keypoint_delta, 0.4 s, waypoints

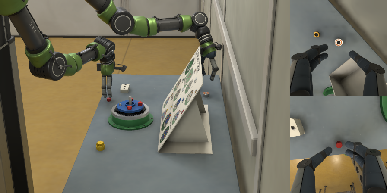R -178 812 1944, -1 100 -5, -8 -5 -100, 31, tips 0 -24 145, 12 24 146, -12 24 146. L 258 749 1973, 0 100 0, 54 0 -84, 51, tips 0 35 145, 12 -34 146, -12 -33 147. Base. Camera 852, -1 39 92, 100 2 0

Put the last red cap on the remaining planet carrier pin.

R501515500499500491500501509t500507499i500494499m500495499 L501500500500500496495500504t500500500i500501500m500501500 B500500500
